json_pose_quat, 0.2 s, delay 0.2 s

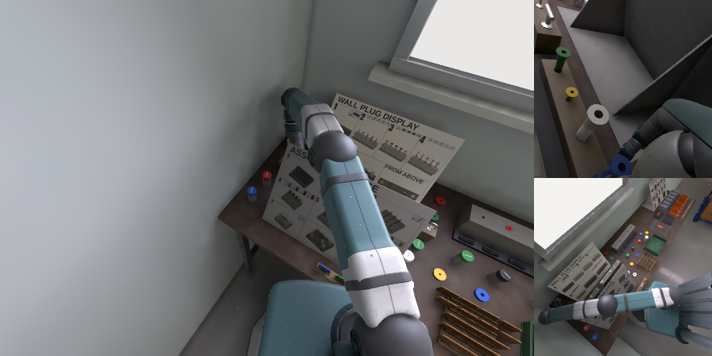R 612 196 73, 16 -7 -98, -97 -20 -14, 1, tips 15 35 124, 16 59 126, 7 44 70. Base. Camera 11 189 789, 56 12 -82, 21 -98 0
{"arm": {"position": [0.612, 0.196, 0.073], "rotation": [0.022, -0.771, 0.630, -0.085], "gripper": 0.001, "thumb": [0.015, 0.035, 0.124], "index": [0.016, 0.059, 0.126], "middle": [0.007, 0.044, 0.070]}, "base": [0.000, 0.000, 0.000]}

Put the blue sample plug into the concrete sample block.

{"arm": {"position": [0.613, 0.196, 0.103], "rotation": [0.023, -0.771, 0.631, -0.085], "gripper": 0.000, "thumb": [0.016, 0.041, 0.122], "index": [0.017, 0.052, 0.124], "middle": [0.007, 0.044, 0.066]}, "base": [0.000, 0.000, 0.001]}
